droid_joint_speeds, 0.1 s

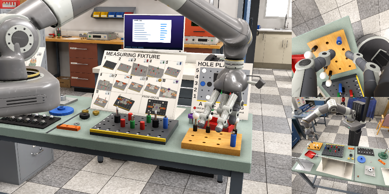R joints -12 58 -43 80 23 70 100, 689 -155 89, -1 0 -100, -93 -36 1, 24, tips 0 -25 175, 30 125 156, 0 23 178, -30 124 157. Torso joints 862. Base. Camera -22 -921 440, 45 86 -26, 89 -46 1

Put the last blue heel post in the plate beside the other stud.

[0.11, 0.21, 0.08, -0.11, 0.13, -0.11, 0.02, 0.84, 0.000, 0.000, 0.000, 0.000, 0.000, 0.000, 0.000, 0.000, 0.000, 0.000, 0.000, 0.000, 0.001, 0.000, 0.000, 0.00]
